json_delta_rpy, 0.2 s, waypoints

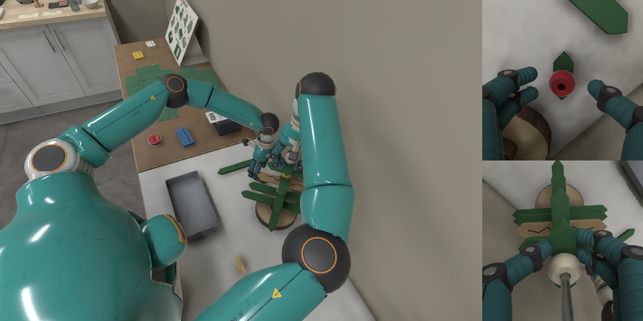R 512 9 1136, -2 3 -100, -65 76 4, 20, tips 0 -18 145, 12 19 146, -12 19 146. L 555 176 891, -5 -2 -100, 91 42 -5, 52, tips 0 35 145, 12 -34 147, -12 -34 147. Base. Camera 181 -255 1646, 35 52 -78, 85 -53 2

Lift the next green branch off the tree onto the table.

{"right": {"position": {"x": 0.9, "y": 1.1, "z": 17.0}, "grip": 0.04, "thumb": {"thumb_x": 0.0, "thumb_y": 21.0, "thumb_z": -9.5}, "index": {"index_x": 0.0, "index_y": -16.3, "index_z": -5.7}, "middle": {"middle_x": 0.0, "middle_y": -15.5, "middle_z": -5.6}}, "left": {"position": {"x": 0.0, "y": 0.0, "z": -0.1}, "grip": 0.42, "thumb": {"thumb_x": 0.0, "thumb_y": 0.1, "thumb_z": 0.8}, "index": {"index_x": 0.0, "index_y": 0.2, "index_z": -0.1}, "middle": {"middle_x": 0.0, "middle_y": 0.2, "middle_z": -0.1}}, "base": {"forward": 0.1, "left": 0.0, "turn_left": 0.0}}
